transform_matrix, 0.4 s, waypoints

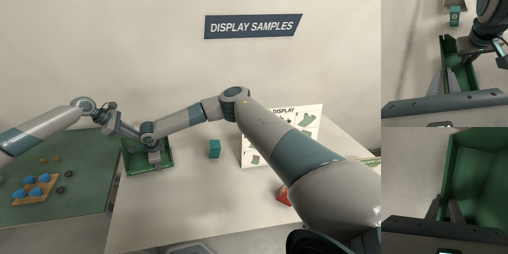R 542 70 16, 1 0 -100, 100 5 1, 28. L 653 148 145, 3 -57 -82, -100 -5 -1, 18. Base. Head -11 45. Camera 137 -14 683, 69 -14 -71, -20 -98 0
right matrix: -0.050 0.999 0.011 0.542 0.999 0.050 0.002 0.070 0.001 0.011 -1.000 0.016; gripper: 0.028
left matrix: 0.035 -0.999 0.035 0.653 -0.818 -0.049 -0.573 0.148 0.574 -0.008 -0.819 0.145; gripper: 0.018
base: 0.000 0.000 0.000
head: -0.200 0.780

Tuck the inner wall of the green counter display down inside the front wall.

right matrix: -0.051 0.999 -0.007 0.540 0.999 0.051 -0.004 0.070 -0.004 -0.007 -1.000 0.015; gripper: 0.017
left matrix: 0.042 -0.999 0.025 0.614 -0.896 -0.049 -0.442 0.187 0.443 -0.004 -0.897 0.185; gripper: 0.048
head: -0.198 0.779
